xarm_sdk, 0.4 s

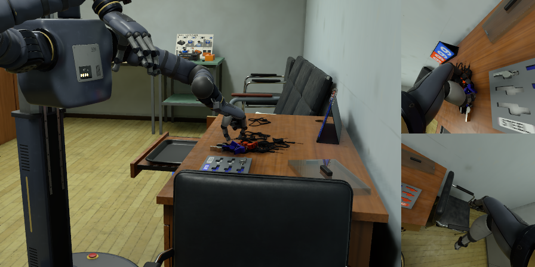R 471 -236 1117, 0 0 -100, 100 0 0, 96, tips 15 -12 123, 21 106 124, 4 106 125, -13 107 122, -28 104 102. L 515 274 840, -9 26 -96, -73 -67 -12, 16, tips 15 -25 124, 15 -68 126, 6 -44 74, -10 -40 66, -21 -39 59. Base. Camera 1122 -1147 1234, -45 86 -24, 89 46 1
right.set_servo_cartesian([470.9, -235.9, 1116.7, -180.0, 0.0, 90.0])
right.set_gripper_position(850)
right.move_thumb(15.0, -12.0, 123.1)
right.move_index(21.1, 105.7, 124.2)
right.move_middle(4.0, 106.2, 125.3)
right.move_ring(-12.5, 106.7, 121.6)
right.move_little(-28.2, 104.4, 102.2)
left.set_servo_cartesian([515.4, 273.7, 840.0, -173.1, 14.7, -45.9])
left.set_gripper_position(141)
left.move_thumb(15.0, -24.9, 124.2)
left.move_index(15.3, -68.0, 125.6)
left.move_middle(6.5, -43.6, 74.1)
left.move_ring(-9.9, -40.0, 65.9)
left.move_little(-21.2, -39.0, 59.5)
base.move(0.0, 0.0, 0.0)

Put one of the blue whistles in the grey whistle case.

right.set_servo_cartesian([471.0, -236.3, 1116.3, -180.0, 0.0, 90.0])
left.set_servo_cartesian([494.0, 297.8, 841.4, -164.6, 15.8, -24.3])
left.set_gripper_position(143)
left.move_thumb(15.1, -24.8, 124.2)
left.move_index(15.1, -68.0, 125.6)
left.move_middle(6.3, -44.0, 74.3)
left.move_ring(-9.9, -40.0, 66.0)
left.move_little(-21.0, -39.0, 59.6)
base.move(0.2, 0.0, 0.0)
